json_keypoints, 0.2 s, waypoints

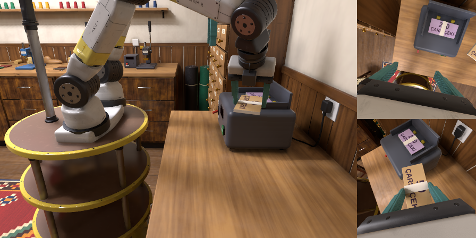R 653 -283 226, 17 47 -86, 94 -34 0, 69. L 565 54 369, 0 0 -100, 0 -100 0, 110. Camera 471 -956 439, -4 93 -38, 100 4 -1
{"right": {"points": [632.9, -340.4, 330.0, 611.6, -268.3, 226.3, 695.3, -298.7, 226.3]}, "left": {"points": [564.8, 54.3, 489.2, 564.6, -10.6, 369.1, 564.6, 119.4, 369.3]}}

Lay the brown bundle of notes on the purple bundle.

{"right": {"points": [639.3, -329.5, 330.0, 623.2, -260.1, 226.4, 694.2, -284.4, 226.3]}, "left": {"points": [562.4, 55.6, 484.2, 561.9, -9.1, 364.0, 565.3, 120.9, 364.4]}}
